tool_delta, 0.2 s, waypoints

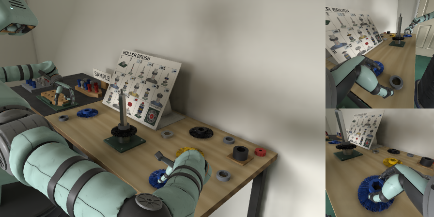R 9 517 684, -57 77 29, 45 0 89, 28, tips 13 11 104, 13 67 106, 6 37 62. L -457 475 1171, 3 76 -64, -100 0 -6, 42, tips 13 -2 104, 13 -76 105, 5 -37 62. Base. Camera 537, 0 39 92, 100 0 0

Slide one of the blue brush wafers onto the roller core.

R500500500500500500497t500504500i500501500m500500500 L500500500500500500501t500500500i500500500m500501500 B500500500
